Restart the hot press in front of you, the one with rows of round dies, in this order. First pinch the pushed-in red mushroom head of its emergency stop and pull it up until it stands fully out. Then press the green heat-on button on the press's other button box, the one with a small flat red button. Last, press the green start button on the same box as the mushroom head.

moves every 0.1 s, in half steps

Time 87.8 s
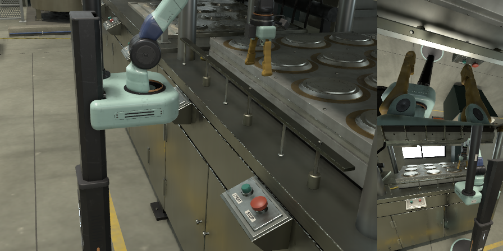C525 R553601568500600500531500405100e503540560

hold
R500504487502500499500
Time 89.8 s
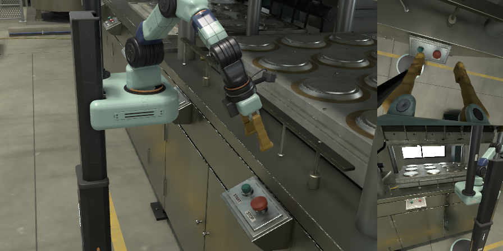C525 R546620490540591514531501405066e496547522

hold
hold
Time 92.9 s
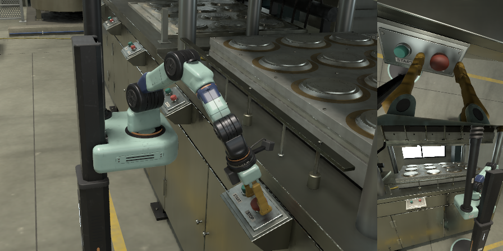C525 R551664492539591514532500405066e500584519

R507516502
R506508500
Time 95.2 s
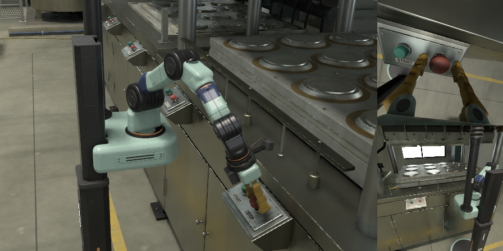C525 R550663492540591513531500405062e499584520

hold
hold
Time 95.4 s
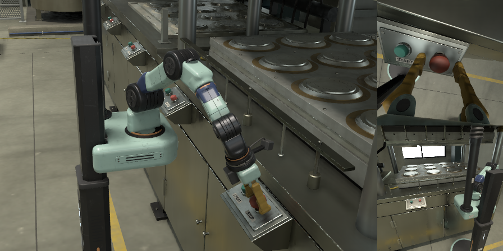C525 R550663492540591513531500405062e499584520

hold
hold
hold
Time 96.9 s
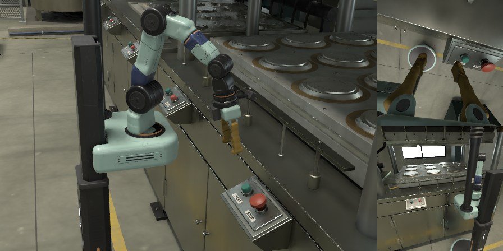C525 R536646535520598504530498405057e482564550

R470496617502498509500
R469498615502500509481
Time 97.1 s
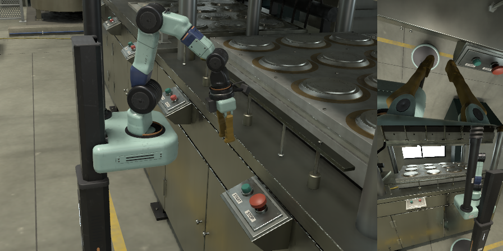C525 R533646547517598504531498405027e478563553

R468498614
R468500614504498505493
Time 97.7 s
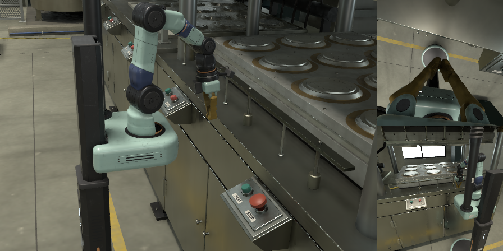C525 R522645585515599502530498405000e476563556

R462502616
R461502614
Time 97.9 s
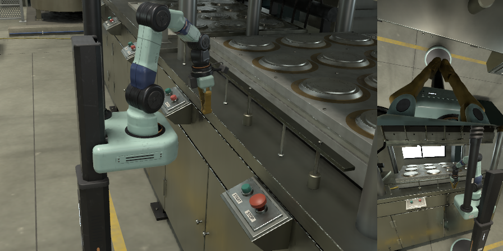C525 R518646597515599502530498405000e478564560

R461500614
R459500613
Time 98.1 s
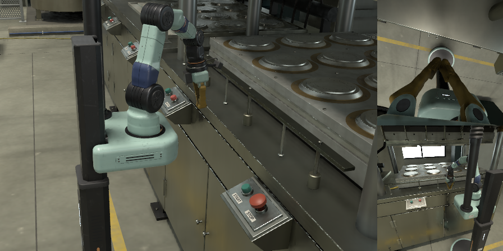C525 R514646608515599503530498405000e481565566

R459502613507498502500
R459502613
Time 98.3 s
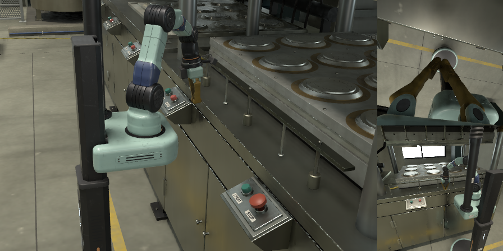C525 R510646620515599504531499405000e482567573

R458502614511500501500
R458504614516498500500
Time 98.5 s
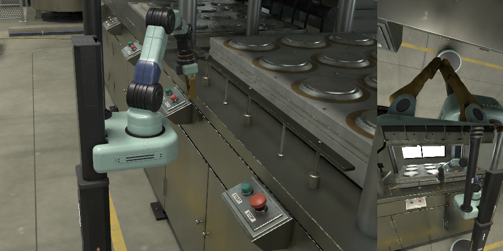C525 R507646628515599505530500405000e482570580

R456504616521498500500
R455504614526498499500
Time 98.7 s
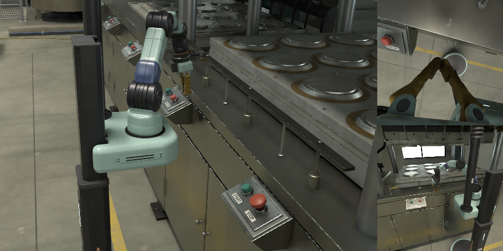C525 R501646643516598513531508405000e481574586

R455504614530498498500
R453502615533496499500
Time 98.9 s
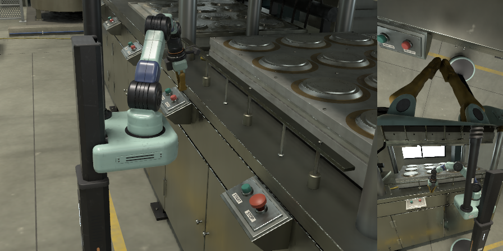C525 R497647655517596523532517407000e479578591

R452502614537496497500
R452502611540496495500
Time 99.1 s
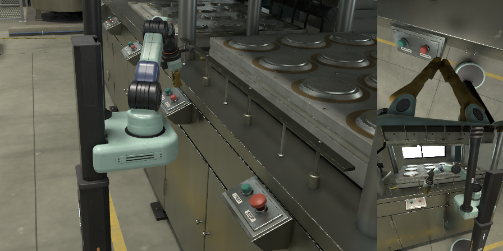C525 R493647663517593531533525409000e477582595

R451500607541496496500
R450500602543496498500
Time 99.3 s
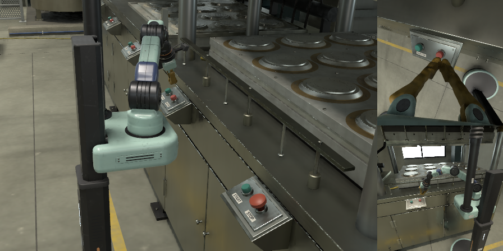C525 R487647677519586547534539415000e475586598

R451502597543496498500
R454502588541496496500
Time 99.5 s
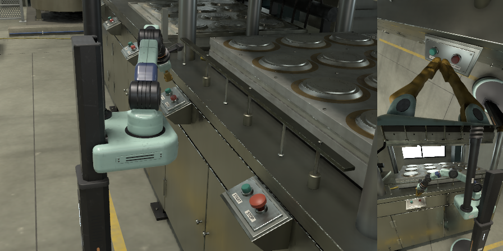C525 R484648684519580556535548419000e472590601

R458502575537496497500
R462504561530496498500
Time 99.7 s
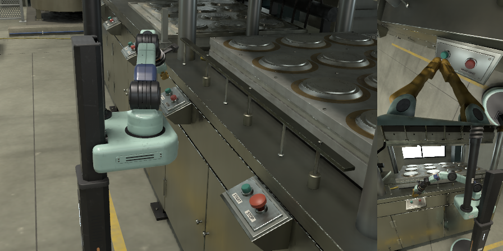C525 R478648694520571568537559428000e470594604

R472504544523496499500
R482506531517498499500
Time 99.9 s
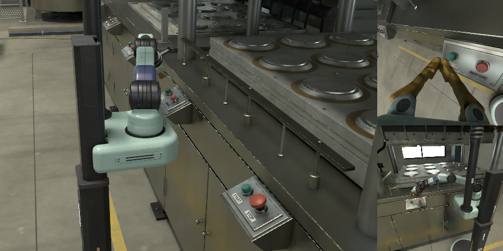C525 R476649698520566573538563432000e469598605

R490504519
R494502508506498500500
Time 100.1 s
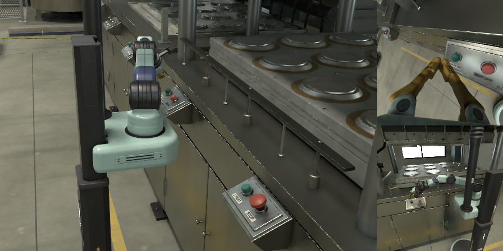C525 R475649700520564574538565434000e468600606

hold
R500500500
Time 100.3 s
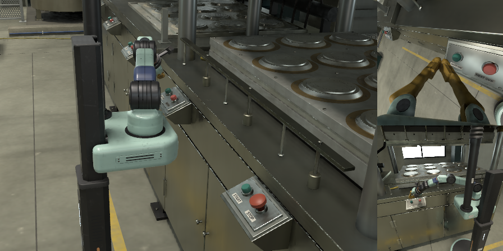C525 R475649700519563575538566435000e468600606

hold
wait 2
R508518504
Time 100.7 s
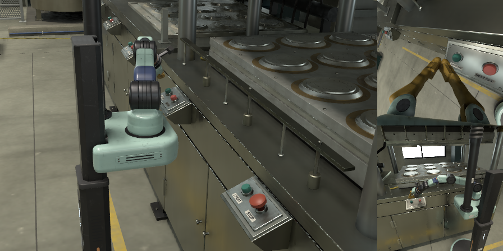C525 R475649700519563575538566435000e468600606

R516536507
R521550509
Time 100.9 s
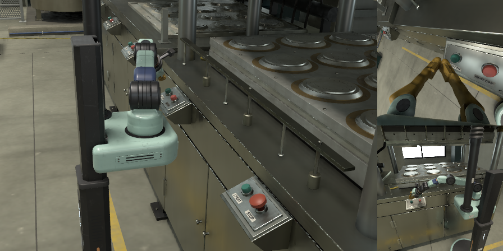C525 R476652700519563575538566435000e469603607

R523552509
R521544506
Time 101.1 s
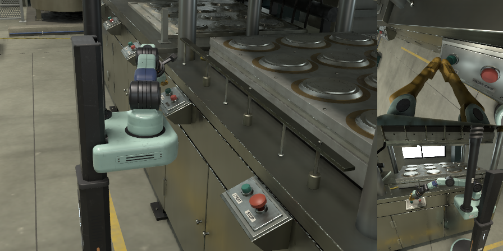C525 R479658701519563575538566435000e470607608

R517532504
R513522502
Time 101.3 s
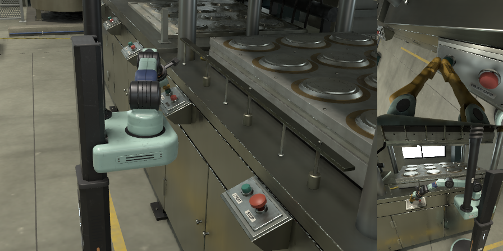C525 R481662702519563575538566435000e471610609

R508518504
R507516502
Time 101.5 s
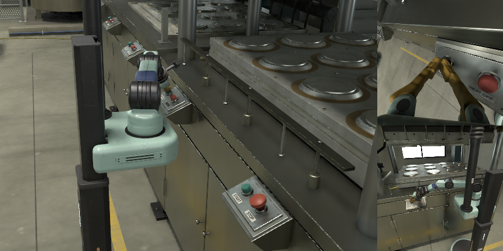C525 R481664702519563575538566435000e471613609

R506516500
R506512500
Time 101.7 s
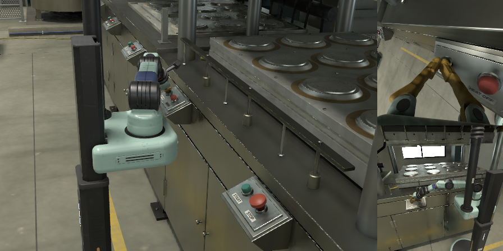C525 R482664702519562576539566436000e472614609

hold
hold
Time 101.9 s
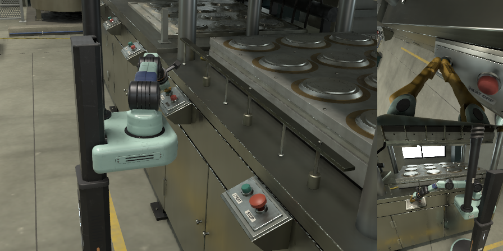C525 R482664702519562576539566436000e472614609

R495492497494502500500
R489470491490502501500
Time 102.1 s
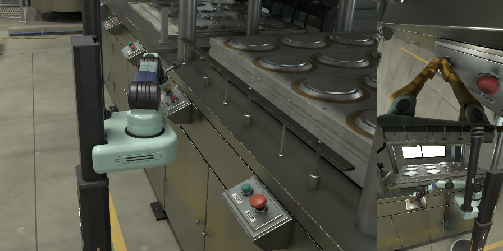C525 R481664702519563575538565435000e471613609

R493442480483502501500
R503424463476502502500
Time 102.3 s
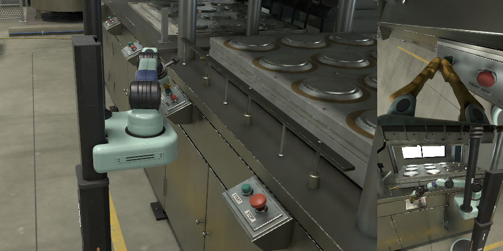C525 R481658701520567571538562431000e471609608

R518420438467502504500
R534428419463502505500
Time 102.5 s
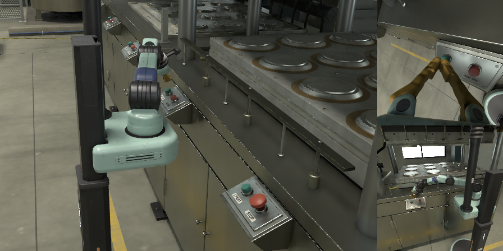C525 R482650695519575563536555424000e472602607

R545442407461502504500
R550454401463502503500
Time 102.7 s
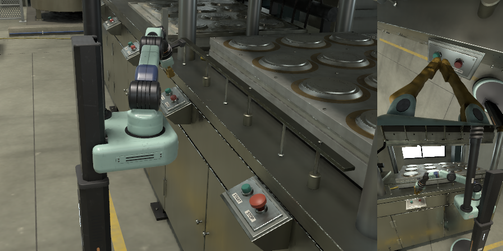C525 R487644686518583553535545418000e474594604

R550462395466502503500
R549468391466504503500
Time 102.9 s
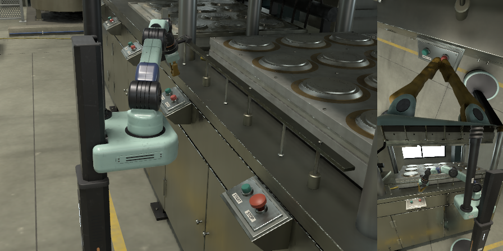C525 R490640678518587545535538414000e477587599

R548472386469504503500
R548476386469502503500
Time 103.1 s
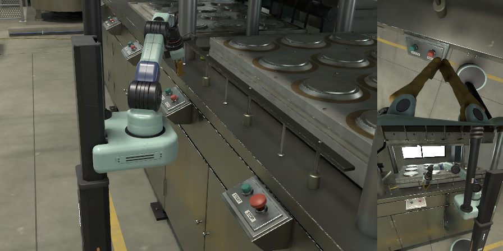C525 R497636664517593533533526409000e479581594

R547480385471502503500
R545484386474502503500
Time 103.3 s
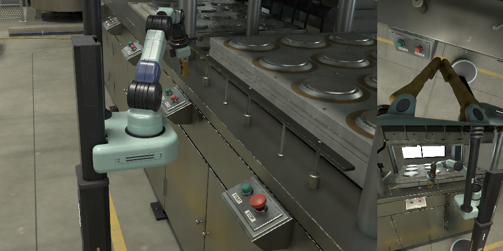C525 R501634653515596524532518407000e481576589

R544486384477502501500
R544488384479502500500
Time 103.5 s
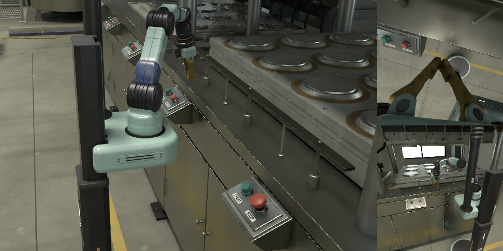C525 R506633641515597517532512406000e482572582

R541490384482502500500
R538492384483502501500
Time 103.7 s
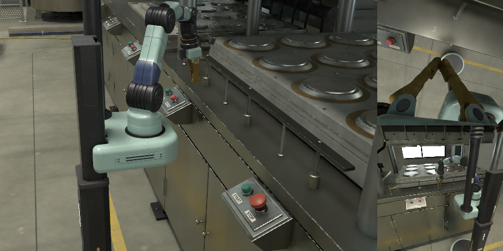C525 R510631629515598512532507405000e482568576

R537494385486502502500
R537496385490502501500
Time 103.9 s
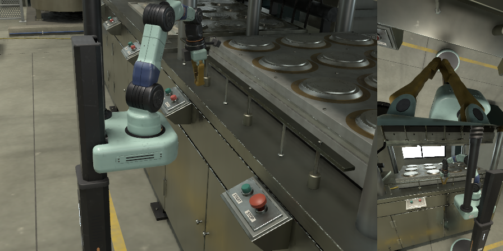C525 R513631621514599509531504405000e481566569

R535496387
R535496387
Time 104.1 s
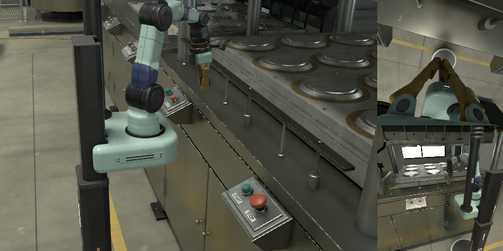C525 R517631609513599507531503405000e479564562

R534500385495500497500
R534502385496500495500
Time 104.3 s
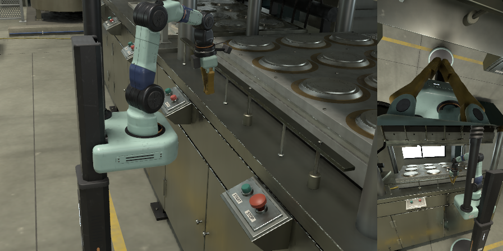C525 R521630594514599507531502405000e476563557

R533504384498500494500
R530506383498500494500
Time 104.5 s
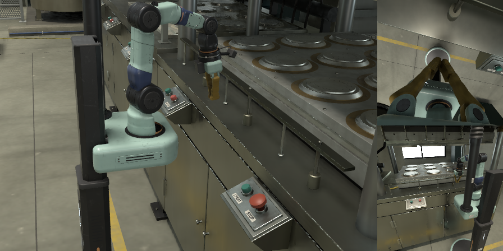C525 R525631583516598508531502405000e472563553

R528508382496502493500
R530510383496502493500
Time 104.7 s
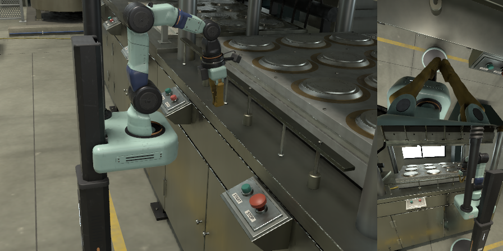C525 R528631571518598508531502405000e469563553

R527514383498500491500
R525518384498500491500
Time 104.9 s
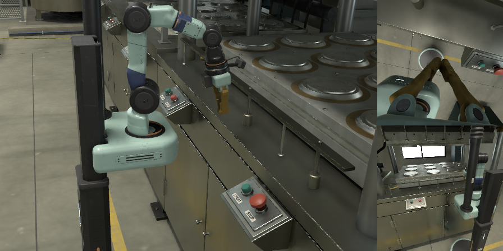C525 R530632562519598509531502405000e469563554

R524522383498502491500
R523528384498502491500
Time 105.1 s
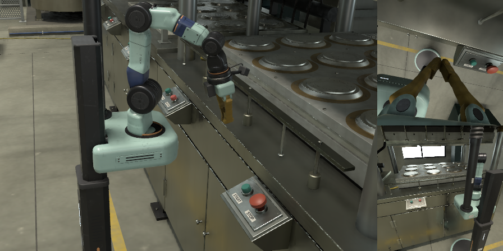C525 R533635547523597510531502405000e472563554

R522532387498500488500
R519538390498500488500
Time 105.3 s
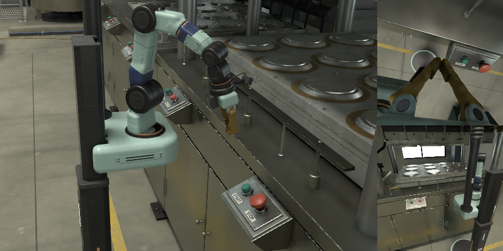C525 R535637539526596511531502405000e477563552

R518548394500502487500
R517558402500502487500
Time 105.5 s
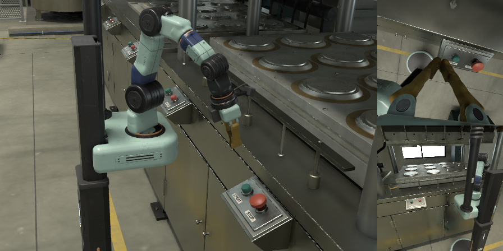C525 R538643525531594512532502405000e483565546

R515570419498502488500
R516578442499500490500
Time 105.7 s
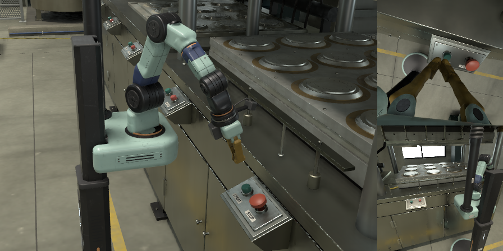C525 R539650516535593513532502405000e488567539

R517574467499500490500
R517562489499502493500
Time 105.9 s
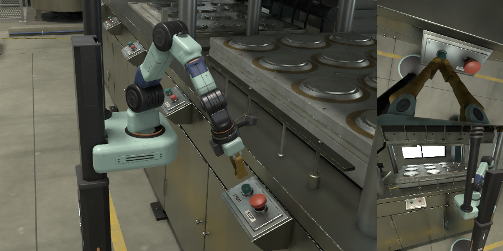C525 R541658512538591514532502405000e492571533

R516544500499502496500
R514532504
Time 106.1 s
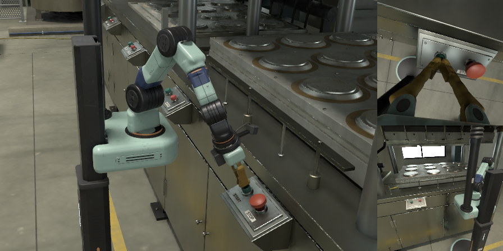C525 R543662512539591514531501405000e495573530

R511524504
R508518504
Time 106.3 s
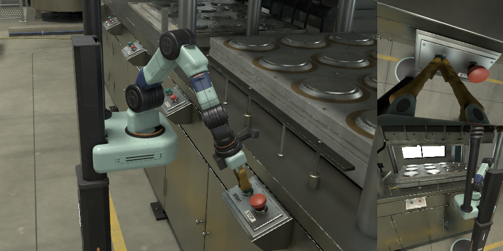C525 R544666513540591514531501405000e496575530

R504512502
R504512502
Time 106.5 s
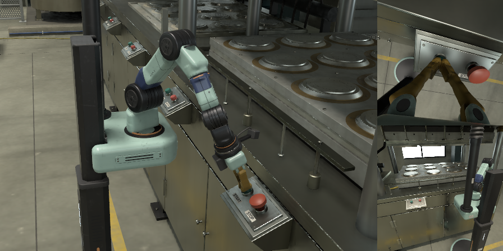C525 R544666513540590513531500405000e497575530

hold
hold
